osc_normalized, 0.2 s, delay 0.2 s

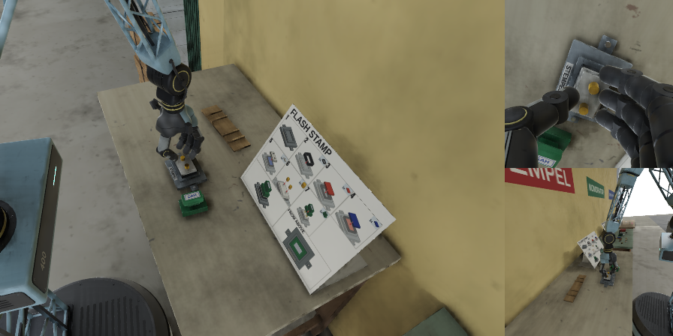R 457 327 882, 0 0 -100, 85 52 0, 22, tips 0 -23 175, 30 20 178, 0 22 178, -30 21 178. Base. Camera 423 -394 1616, 24 62 -75, 96 -28 8

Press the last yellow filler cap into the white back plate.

[-0.001, -0.002, -0.028, 0.000, 0.000, 0.000, 0.71, 0.000, 0.000, 0.000, 0.000, 0.000, 0.000, 0.000, 0.000, 0.000, 0.000, 0.000, 0.000, 0.000, 0.000, 0.000]
